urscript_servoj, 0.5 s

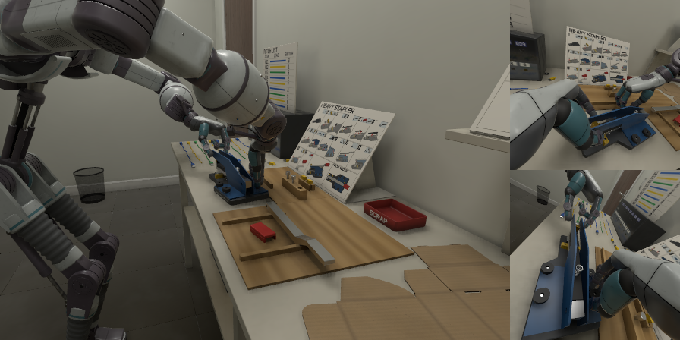R joints 118 49 -121 97 127 -35 -60, 680 -171 43, -2 2 -100, 15 99 1, 14, tips 20 39 153, 34 73 155, 8 74 154. L joints 84 54 -92 134 7 -53 128, 560 -3 103, 11 -69 -71, -99 -16 0, 17, tips 21 -32 153, 23 -84 155, 9 -55 93. Torso joints 470. Camera 534 -1143 385, 14 95 -30, 99 -14 0
servoj([2.0549, 0.8569, -2.1183, 1.6902, 2.2231, -0.6189, -1.0518]) # right
rq_move(224) # right
set_thumb([0.020, 0.039, 0.153]) # right
set_index([0.034, 0.073, 0.155]) # right
set_middle([0.008, 0.074, 0.154]) # right
servoj([1.4593, 0.9372, -1.6123, 2.3411, 0.1265, -0.9291, 2.2382]) # left
rq_move(218) # left
set_thumb([0.021, -0.032, 0.153]) # left
set_index([0.023, -0.084, 0.155]) # left
set_middle([0.009, -0.055, 0.093]) # left
set_torso([0.470])

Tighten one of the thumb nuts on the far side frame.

servoj([2.0573, 0.8568, -2.1218, 1.6928, 2.2203, -0.6152, -1.0454]) # right
rq_move(182) # right
set_thumb([0.022, 0.028, 0.153]) # right
set_index([0.034, 0.088, 0.155]) # right
set_middle([0.009, 0.087, 0.155]) # right
servoj([1.4590, 0.9370, -1.6123, 2.3413, 0.1256, -0.9296, 2.2383]) # left
rq_move(219) # left
set_thumb([0.021, -0.031, 0.153]) # left
set_index([0.023, -0.083, 0.155]) # left
